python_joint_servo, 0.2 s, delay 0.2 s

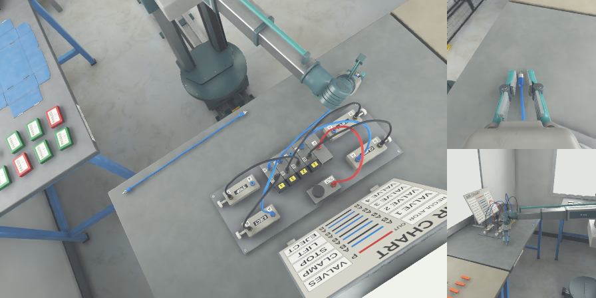R joints -10 83 182 182 51 -95 78, 791 311 36, -28 74 -61, 94 35 -1, 21. Torso joints 630. Base. Camera 1158 -243 1066, -36 1 -93, 51 84 -19
arm.servo_j([-0.175, 1.455, 0.182, 0.182, 0.895, -1.650, 1.369])
arm.gripper.move(0.021)
torso.move(0.630)
base.move(0.000, 0.000, 0.000)

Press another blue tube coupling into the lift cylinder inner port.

arm.servo_j([-0.180, 1.444, 0.184, 0.184, 0.896, -1.638, 1.363])
